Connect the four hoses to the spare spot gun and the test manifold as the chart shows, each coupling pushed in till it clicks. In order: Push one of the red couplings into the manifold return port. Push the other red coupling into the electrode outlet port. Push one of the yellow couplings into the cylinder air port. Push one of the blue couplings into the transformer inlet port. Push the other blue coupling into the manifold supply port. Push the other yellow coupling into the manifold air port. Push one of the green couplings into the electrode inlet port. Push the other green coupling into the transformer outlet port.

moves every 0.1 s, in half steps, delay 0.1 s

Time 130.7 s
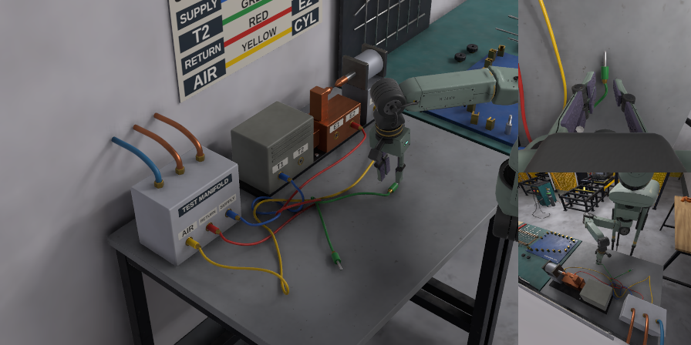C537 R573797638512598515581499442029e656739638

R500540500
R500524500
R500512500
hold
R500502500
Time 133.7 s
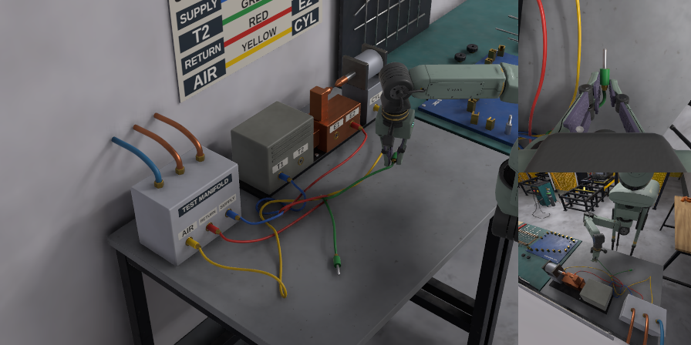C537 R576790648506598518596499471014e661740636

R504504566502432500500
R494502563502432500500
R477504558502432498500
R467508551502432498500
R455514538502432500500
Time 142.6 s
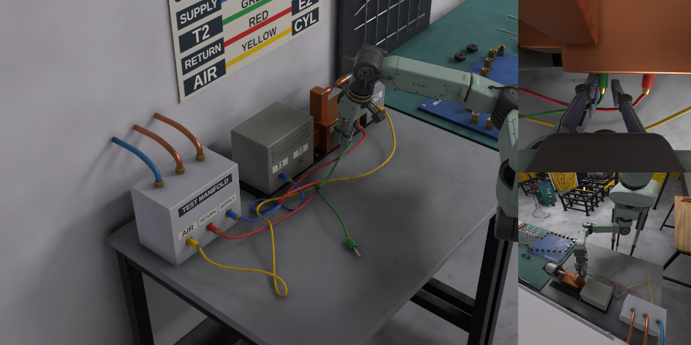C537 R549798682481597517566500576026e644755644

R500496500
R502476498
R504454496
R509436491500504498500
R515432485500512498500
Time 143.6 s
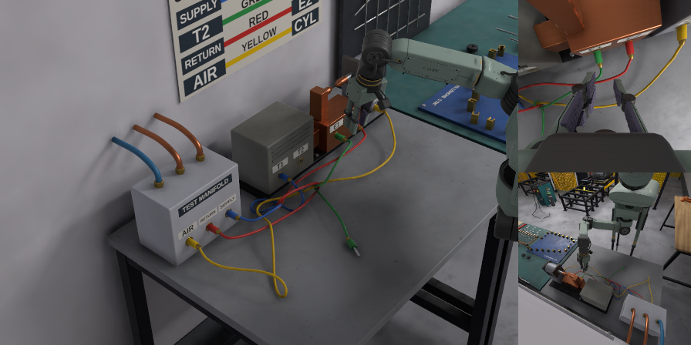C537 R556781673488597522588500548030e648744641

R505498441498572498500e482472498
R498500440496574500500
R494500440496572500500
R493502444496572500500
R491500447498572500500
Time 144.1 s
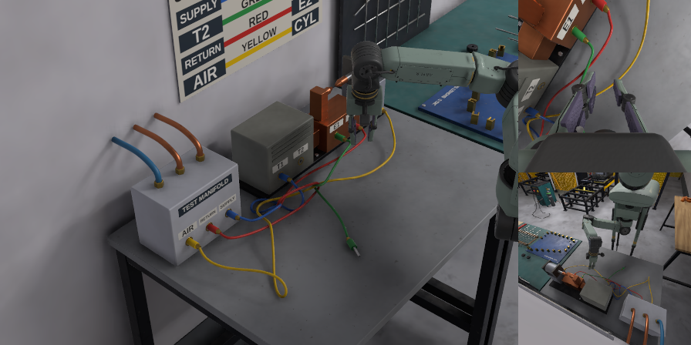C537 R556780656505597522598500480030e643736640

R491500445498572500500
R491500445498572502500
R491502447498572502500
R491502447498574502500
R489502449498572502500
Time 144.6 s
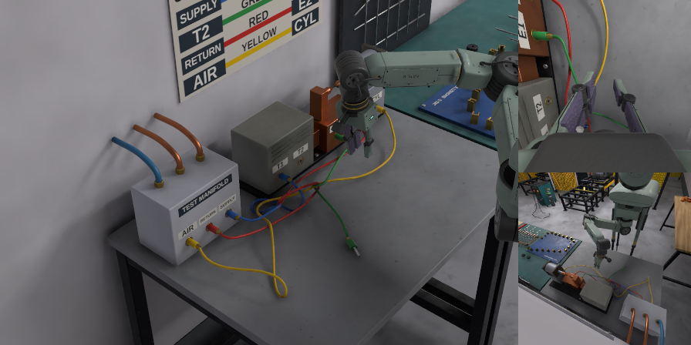C537 R554780644515598516570501429030e636731640

R489502449498572502500
R489502449498572502500
R489502447498572502500
R489504449498570502500
R487504447500572502500
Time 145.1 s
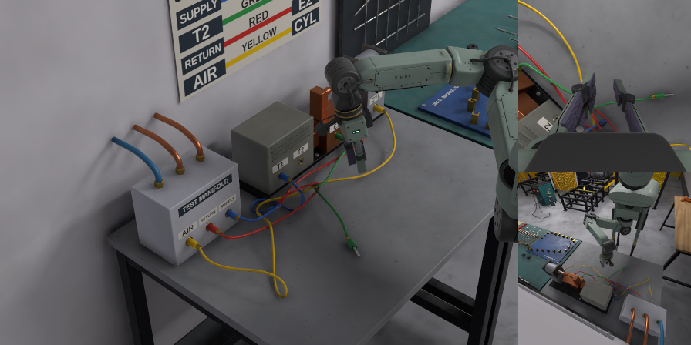C537 R552781630519598503513501401030e630727638

R487504447500572502500e492498499
R487502443500574504500e494508503
R487504443500572504500e497520508
R487504443500572502500e495518509
R486508441500572502500e493520509
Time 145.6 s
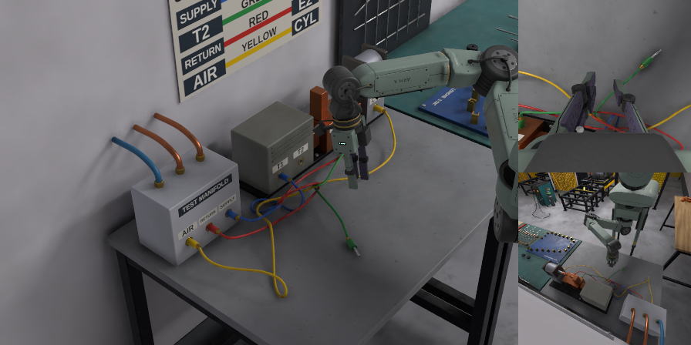C537 R549782615515599493450501413030e628726638

R486508439500572502500e495516507
R486512437500572502500e493518507
R484514439502568502500e489518507
R487518449502556502500e492506503
R492524455500546500500e490512505
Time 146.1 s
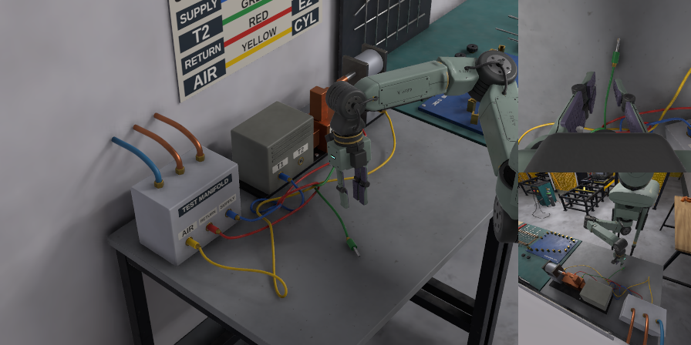C537 R545785600507599487409501458030e626730639

R495532464500528500500e487530511
R497540472498512500500e485536511
R499528484e493522507
hold
hold
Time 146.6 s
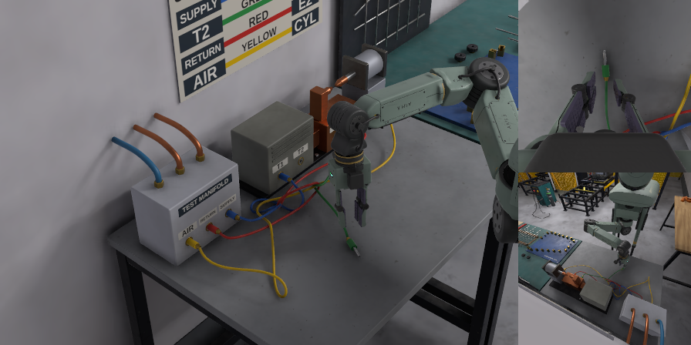C537 R544792593505599486403501474030e623736641

hold
R498514500498496500500
R496530500496492500500
R496546500496490500500
R498552500496490498500
R498550500
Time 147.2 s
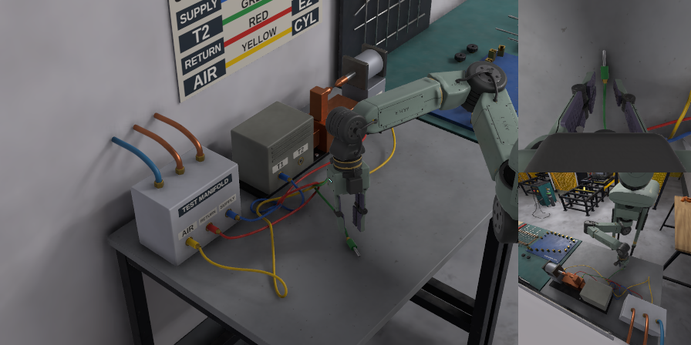C537 R544798593505599484405500470030e622739642

R498538500498498500500
R500524500
R502512500
hold
hold
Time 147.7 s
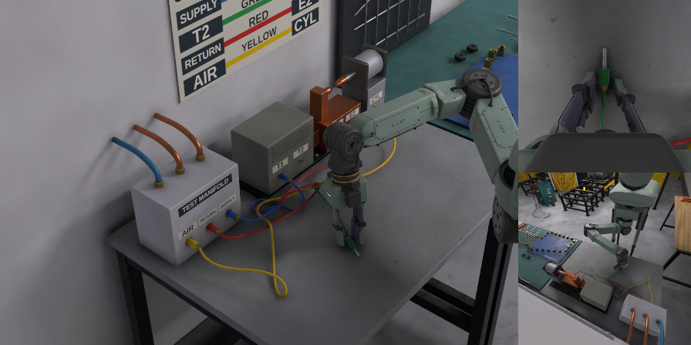C537 R543806593506598482406500467030e621744643

R500502500500500500470
hold
hold
hold
hold
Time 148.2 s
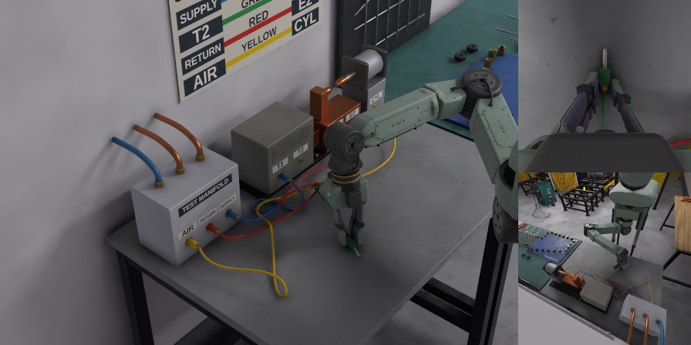C537 R543806593506598483406500467016e621744643

hold
hold
hold
R500498500
R498490502
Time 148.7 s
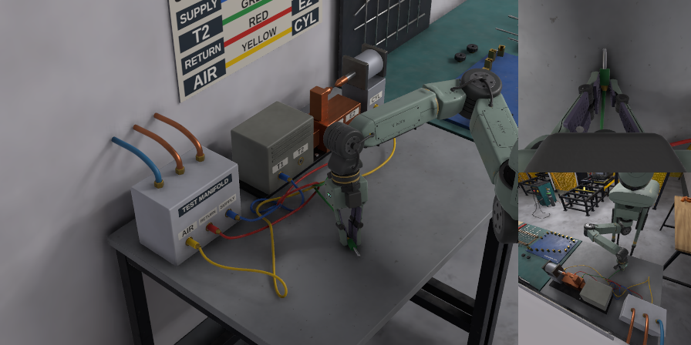C537 R543806593506598482406500467015e621744643

R498478504
R497456508
R497438512
R495428514
R495432513e499478494
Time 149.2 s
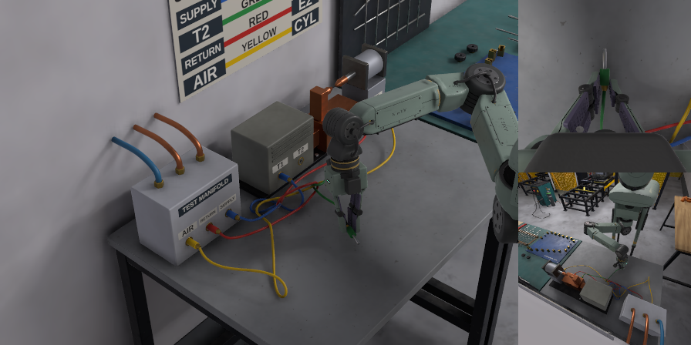C537 R543796595506598482406500467014e622740642

R497458508
R498486502
hold
R500500500
hold
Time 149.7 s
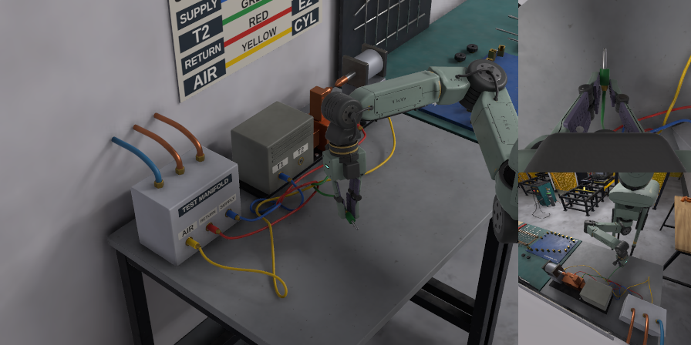C537 R542789596506598482406500467014e622737641

R502500502500496500500
R509500509500484500500
R516500519500468500500
R523500526500452500500
R527502530500440500500
R527502534502432500500e510504501
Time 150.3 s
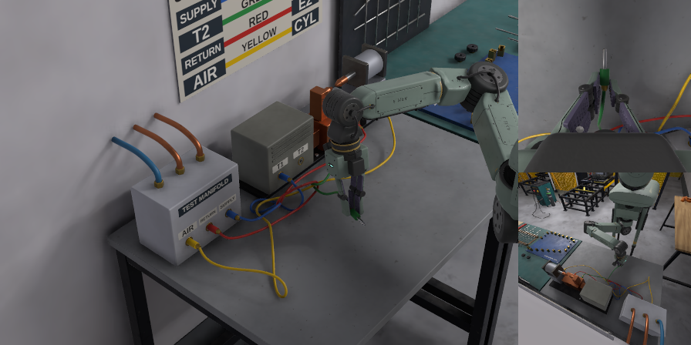C537 R545789599510598484415500448014e623739642

R527500534502430498500e512486497
R527500534502428498500e513474493
R525500532500428500500e515476493
R521502532500428500500e514492499
R519500532500430498500e516490499
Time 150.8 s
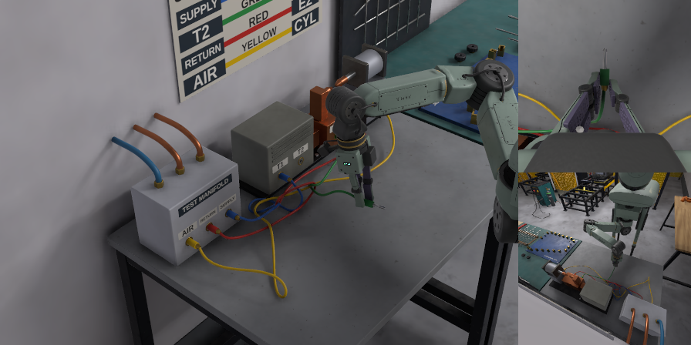C537 R552789608518598493462500408014e626737642

R517500533500428498500e514484495
R515500533500428498500e514492497
R509500533500428500500e516490497
R505500534500428500500e518484494
R501500534502428500500e516496499
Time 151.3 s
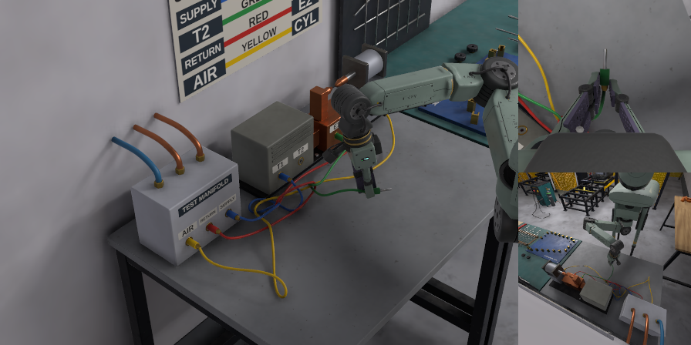C537 R556789616519598505525500403014e630735641

R499500534502430500500e514516505
R493500535500428500500e514516505
R489500535500428500500e518488494
R487502531502430500500e516488495
R485502530502430500500e512506501
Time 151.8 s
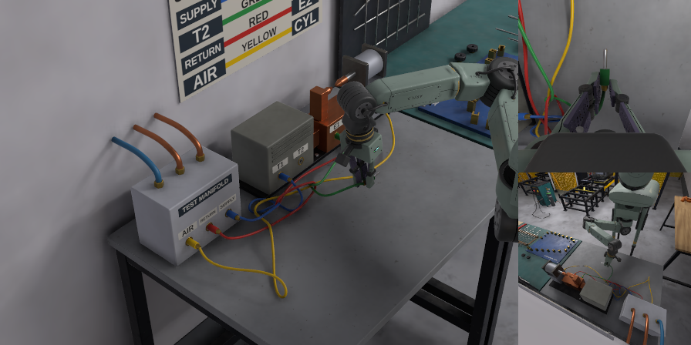C537 R555789625513598516578500438014e634735641

R479504528500426500500e511524507
R472504527500426500500
R468504523500426500500
R468504521502430500500
R468506521502428500500
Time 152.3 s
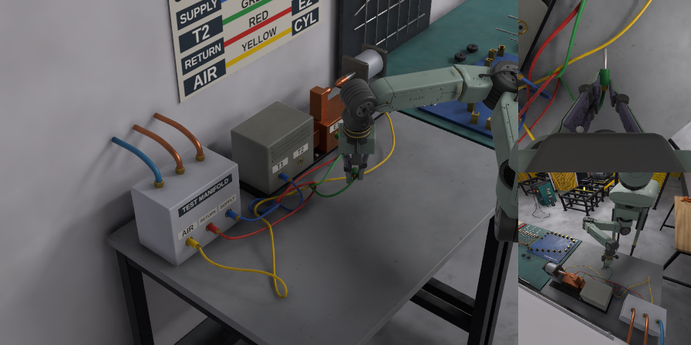C537 R549790632501598521600500497014e636739642

R466508523500428502500
R466508525500428502500
R466508525500432500500
R470508523502440500500
R472508523502452500500
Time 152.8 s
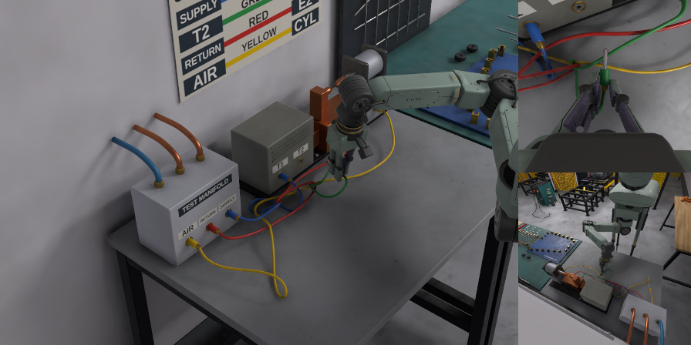C537 R541792638488598517583500556014e636746644

R472510525500472502500
R472510525500486502500
R482506518
R493502507
hold
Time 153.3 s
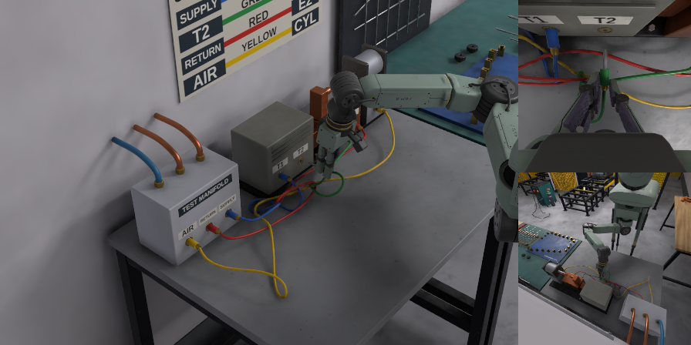C537 R534794644484598514566500575014e632749644

hold
R492504505500498500500
R487508511498498500500
R483510516498498500500
R483508516
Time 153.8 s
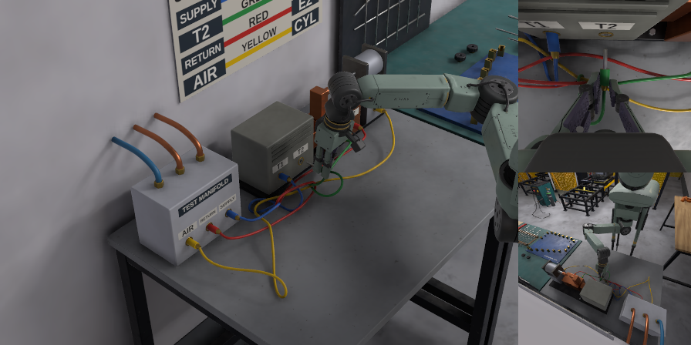C537 R532795645484598514566500576014e631750644

R487504511
R491502507
R491502509
R487500511
R483500514
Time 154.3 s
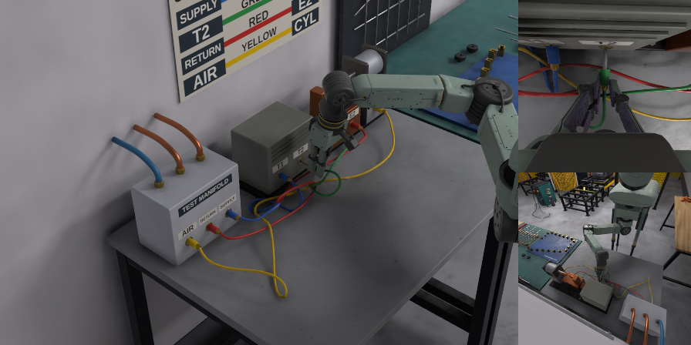C537 R529796648484598514565500576014e628750645

R481500516
R480500518502500502500
R476502522
R478502518504500504500
R478500520
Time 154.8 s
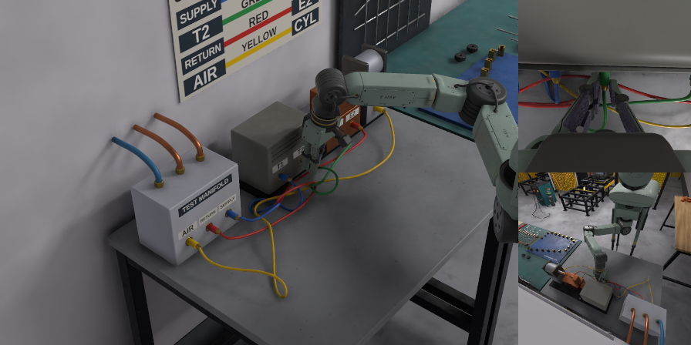C537 R525796652484598513565500576015e624750644

R481502516
hold
R489502509
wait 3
R487502511
R493500507502500504500
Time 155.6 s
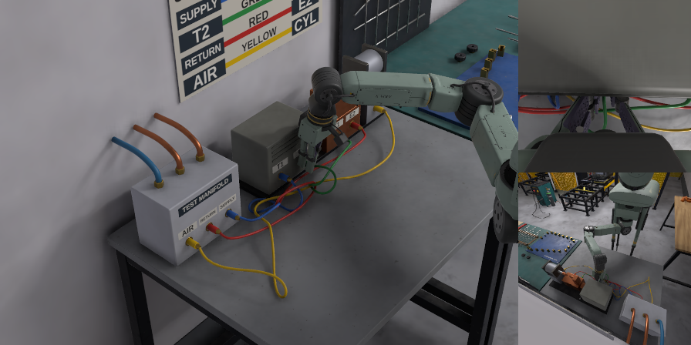C537 R523796653484598514565500576014e622750644

R498500502500500502500
R500500498
R502500498
hold
R502500498
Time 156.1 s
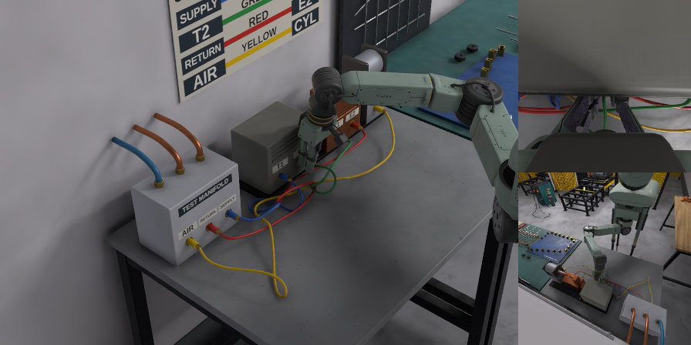C537 R523796653484598514565500576014e623750644

hold
hold
R502500498500500498515
hold
hold
hold
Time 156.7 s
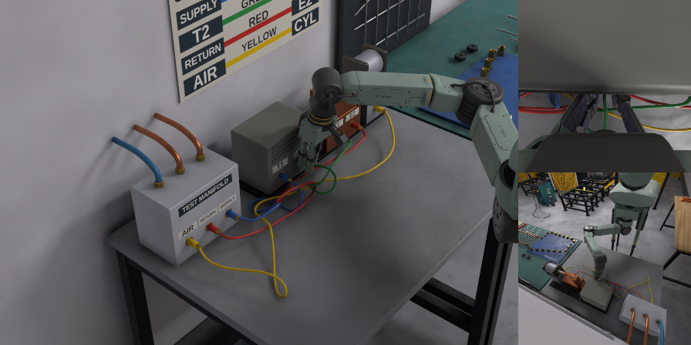C537 R523796653484598514565500576022e623750644

hold
hold
R500488498
R502466498
R505438493498500500500
R513414487
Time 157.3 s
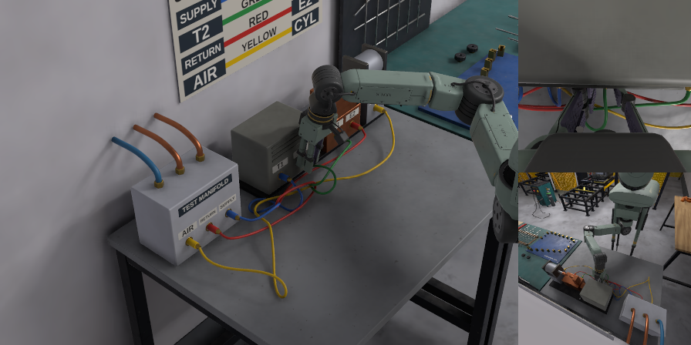C537 R524793653484598514565500576030e623749644

R527410469498500498500
R543420446e525462492
R555442427e535472493
R562452416498500498500e543476492
R562458414e543478492
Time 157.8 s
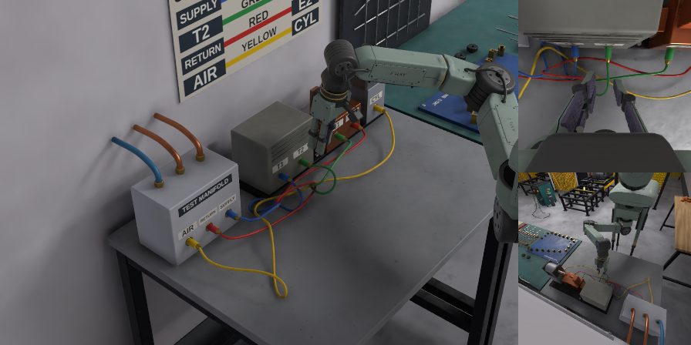C537 R532773643484598513565500576030e628739642

R560464414498500496500
R555470425
R545476440
R527486463
R512494483
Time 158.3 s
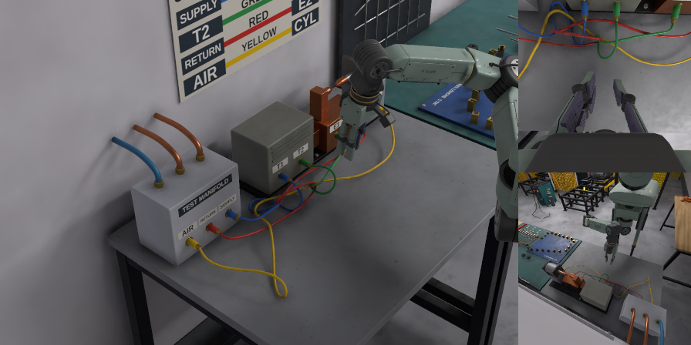C537 R547764623486598513565500576030e637733640

R504500496
hold
hold
hold
hold
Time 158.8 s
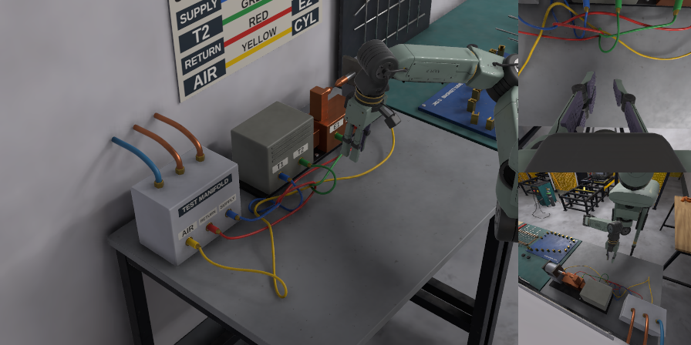C537 R548763621486598512565500576030e638733640

hold
hold
hold
hold
hold
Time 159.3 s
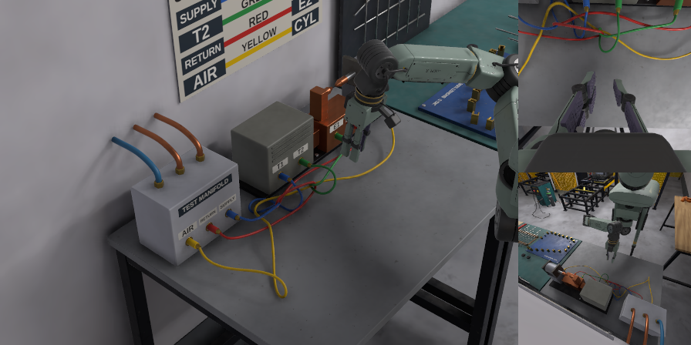C537 R548764621486598512565500576030e638733640

hold
hold
hold
hold
hold
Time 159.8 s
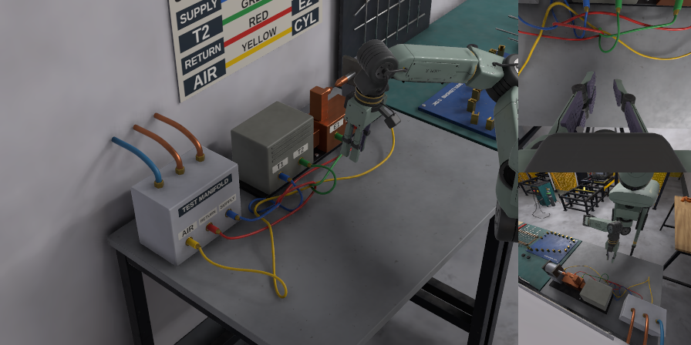C537 R548764621486598512565500576030e638733640

done
